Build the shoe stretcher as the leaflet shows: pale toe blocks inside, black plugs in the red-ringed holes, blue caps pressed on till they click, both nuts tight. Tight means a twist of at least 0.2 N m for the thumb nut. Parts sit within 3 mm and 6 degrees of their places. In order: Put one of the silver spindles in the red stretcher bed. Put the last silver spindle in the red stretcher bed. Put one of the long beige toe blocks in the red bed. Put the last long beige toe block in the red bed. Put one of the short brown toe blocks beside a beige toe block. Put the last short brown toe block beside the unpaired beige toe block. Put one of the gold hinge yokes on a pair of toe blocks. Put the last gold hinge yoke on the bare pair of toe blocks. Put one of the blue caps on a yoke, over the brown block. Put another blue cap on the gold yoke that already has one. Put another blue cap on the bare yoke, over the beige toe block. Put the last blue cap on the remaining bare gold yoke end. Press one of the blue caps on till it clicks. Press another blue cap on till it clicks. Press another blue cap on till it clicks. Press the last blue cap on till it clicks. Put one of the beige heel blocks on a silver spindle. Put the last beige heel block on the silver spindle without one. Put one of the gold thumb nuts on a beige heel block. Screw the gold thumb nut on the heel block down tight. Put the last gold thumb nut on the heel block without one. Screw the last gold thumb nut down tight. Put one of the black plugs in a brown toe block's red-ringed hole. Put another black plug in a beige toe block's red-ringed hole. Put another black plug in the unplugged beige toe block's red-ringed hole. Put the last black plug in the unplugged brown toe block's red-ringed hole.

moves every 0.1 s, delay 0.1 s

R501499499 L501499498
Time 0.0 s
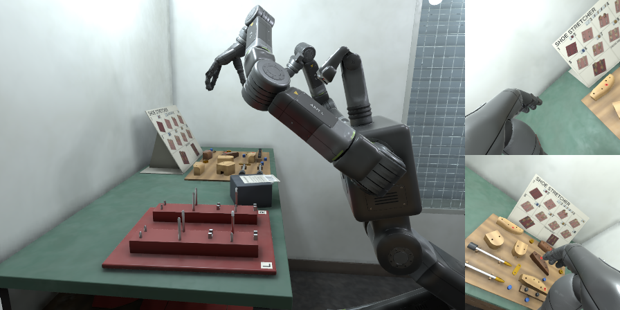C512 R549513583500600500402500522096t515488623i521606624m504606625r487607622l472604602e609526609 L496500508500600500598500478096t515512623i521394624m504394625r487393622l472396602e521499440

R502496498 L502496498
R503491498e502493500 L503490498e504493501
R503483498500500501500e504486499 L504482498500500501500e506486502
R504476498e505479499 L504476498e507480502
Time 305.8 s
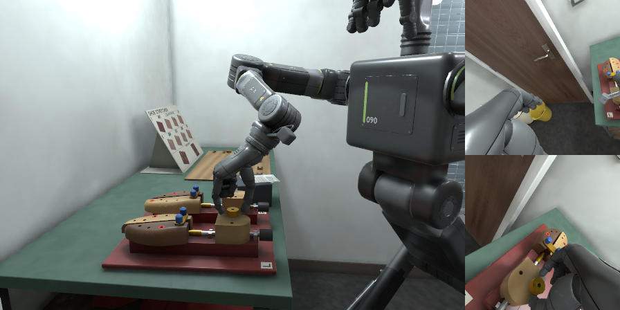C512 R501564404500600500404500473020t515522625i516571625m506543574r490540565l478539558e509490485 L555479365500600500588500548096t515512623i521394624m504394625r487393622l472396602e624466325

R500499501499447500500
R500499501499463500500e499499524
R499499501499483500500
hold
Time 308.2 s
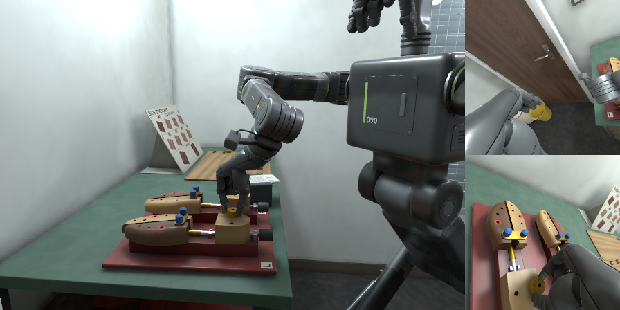C512 R501564404500600499436501577010t513529624i515564625m506544566r490540559l479540553e516498463 L556479365500600500588500548096t515512623i521394624m504394625r487393622l472396602e624466325

R500498501501552500500m500500497e519505470
R500498501500537500500e514496479
R499498501499524500500t504517495m500501498r500501499l500501499
R499498502499517500500e506497490
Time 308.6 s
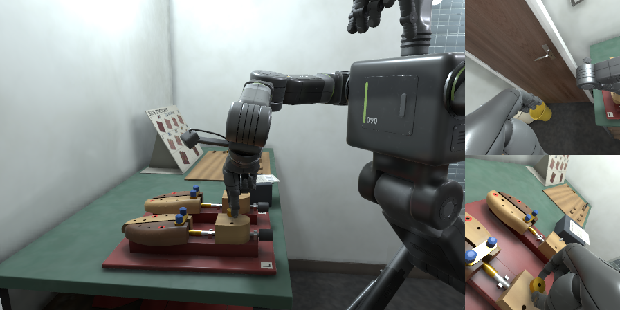C512 R501564404500600500492500600010t513529624i515564625m506544563r490541557l479540552e523502453 L555479365500600500588500548096t515512623i521394624m504394625r487393622l472396602e624466325

R500498502500516500500
R500498501500516500500r499501499l500501500e508494489
R500499502500516499500e512484485
R500498502500514500500e514480484
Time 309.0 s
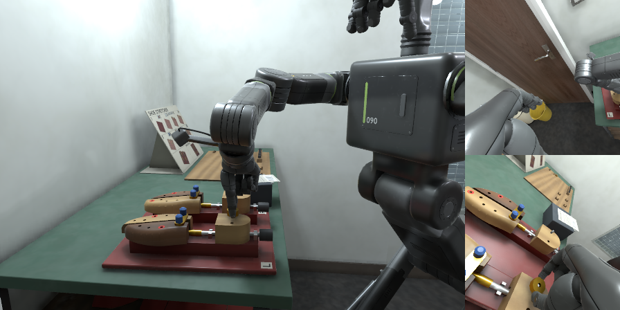C512 R501564404500600500514500599010t514529624i515564625m506545562r490542556l478542551e525501449 L555479365500600500588500548096t515512623i521394624m504394625r487393622l472396602e624466325

R499498502499509500500
hold
hold
hold
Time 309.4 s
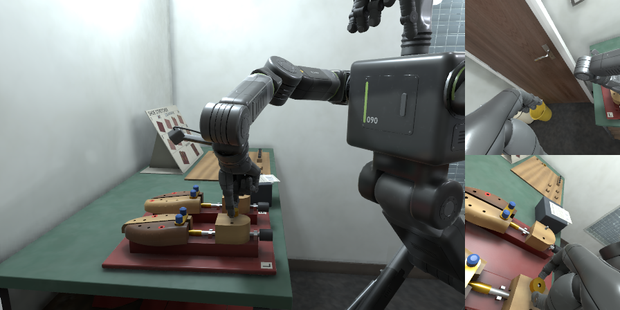C512 R501564404500600499525501597010t514529624i515564625m506545562r490542556l478542551e529496446 L556479365500600500588500548096t515512623i521394624m504394625r487393622l472396602e624466325

Rt504515496i502487496r500501500
R500498501t502507498i501494498
Rt500499500i500501500r500499500
R500497502r500499500
Rt500498500i500501500
Rt500498500i500502500
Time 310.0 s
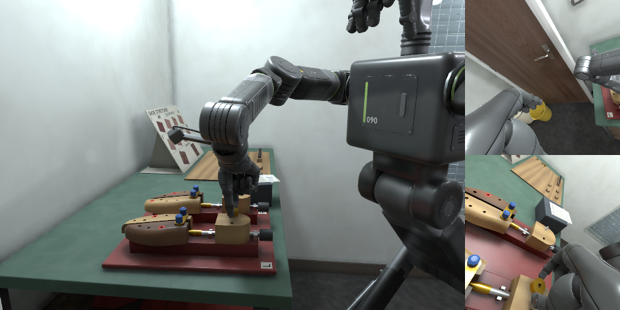C512 R501563404500600499525501597013t513527624i515566625m506545562r490542556l478542551e529496446 L555479365500600500588500548096t515512623i521394624m504394625r487393622l472396602e624466325

Rt500497500i500504500
Rt501495500i500504500m500499505r500499502l501498502
Rt501496500i500503500m500499506r500499506l500499503
Rt501498500m500501507r500499506l501498505
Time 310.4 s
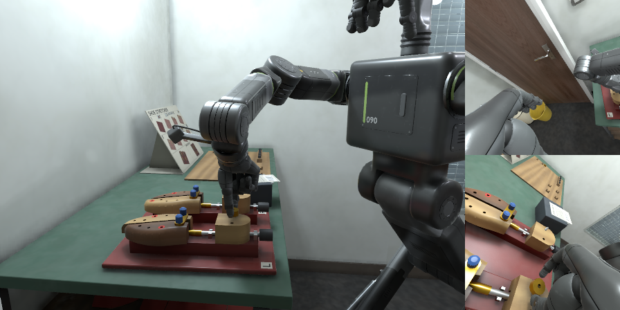C512 R501563404501600499525501597019t514523624i515570625m506544565r490541558l478541552e528496446 L555479365500600500588500548096t515512623i521394624m504394625r487393622l472396602e624466325

Ri500501500m500500506r500499503l500499503
R501500501t501500500m500500505r500500502l501498503
Rm500499504r500500502l501499503
R501501502500484500500m500500502
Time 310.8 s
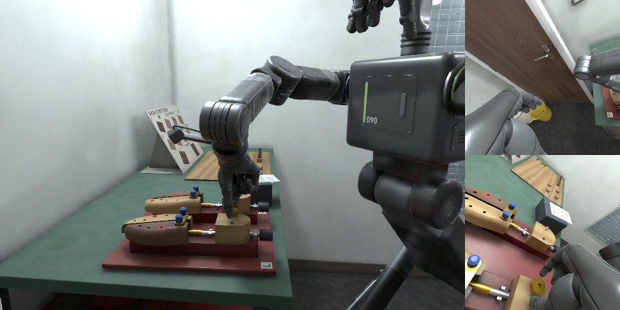C512 R501563404501600499525501597020t515522624i515572625m506544572r490540563l478539557e528496446 L555479365500600500588500548096t515512623i521394624m504394625r487393622l472396602e624466325

R500500502500462500500r500500502e489490514
R500499502500446501500m500500501r500500502l500500501e480494525
R500498501499442501500e475503534
R501498501499441501500e475510536
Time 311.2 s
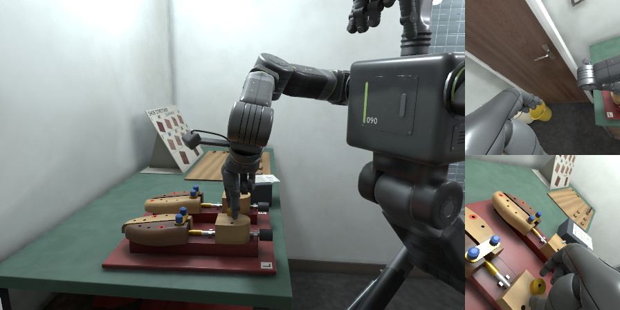C512 R501564404501600500473500596020t515522624i515572625m506543574r490540565l479539559e524493451 L556479365500600501588500548096t515512623i521394624m504394625r487393622l472396602e624466325

R500499501499442501500
R500499501500442501500
R500498501500442501500
R501499501500441500500
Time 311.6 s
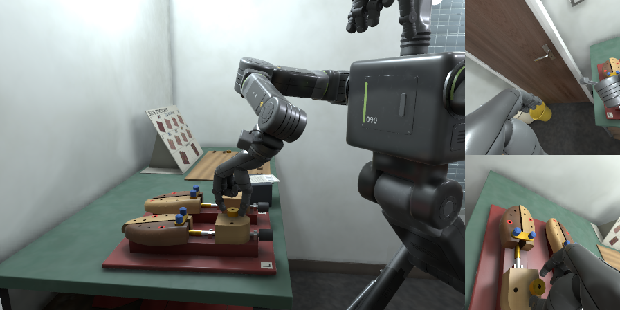C512 R501564404500600500412500547020t515522624i515572625m506543574r490540566l479539559e515493466 L555479365500600500588500548096t515512623i521394624m504394625r487393622l472396602e624466325

R501499501500441500500
R501499502500442500500
R500499502499442500500e491495550
R500500502499443500500
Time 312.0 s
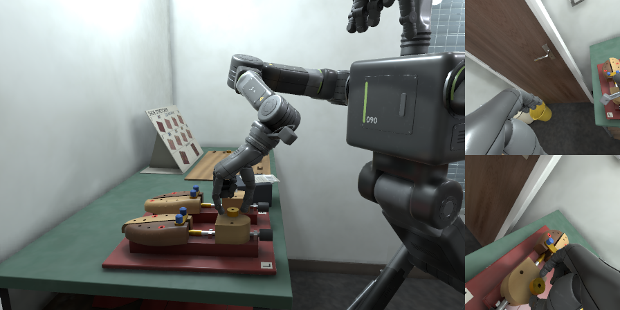C512 R501564404500600500405500469020t515522624i515572625m506543574r490540566l479539559e510490483 L555479365500600500588500548096t515512623i521394624m504394625r487393622l472396602e624466325

R500499502499445500500
R500499501499458500500e499497526
R499498501499477500500
hold
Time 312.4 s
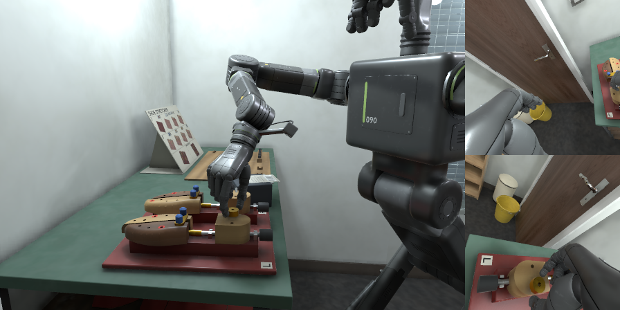C512 R501564404499600500444499417020t515522624i515572625m506543574r490540566l479539559e508489499 L555479365500600500588500548096t515512623i521394624m504394625r487393622l472396602e624466324

hold
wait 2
R500499501
R500499501500501500500t500505500i500495500
R501499501500503500500
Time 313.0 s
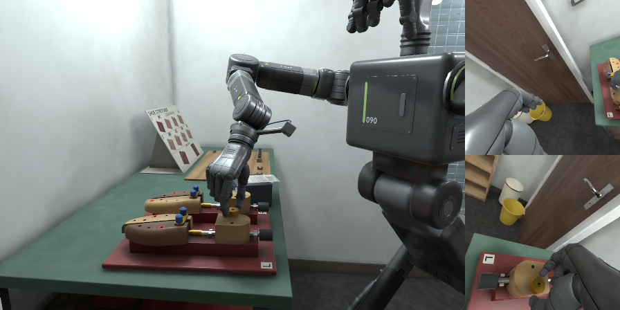C512 R501564404500600500446499416020t515522624i515572625m506543574r490540566l479539559e508488500 L555479365500600500588500548096t515512623i521394624m504394625r487393622l472396602e624466325

R501499501500505500500i500495500
R501499501500505500500t500504500i500495500
R500499501500505500500t500504500i500495500
R500499501500505500500t500501500i500495500
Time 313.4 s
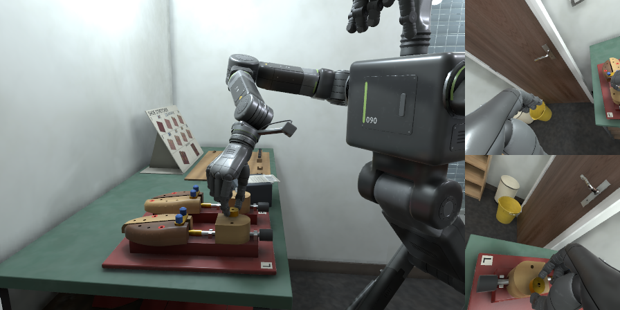C512 R501564404500600500442500419013t515527624i515566626m506543574r490540566l479539559e508488499 L555479365500600500588500548096t515512623i521394624m504394625r487393622l472396602e624466325

R501500501500516500500t500504499i500496499
R501500502500535499500t501510497i501490497m500500497r500500498l500501498e501502478
R501500501500550500500t502516495i503485494r500500497l501500497
R500499501500556500500t502516495i503484494m500500497l501501497e506502454
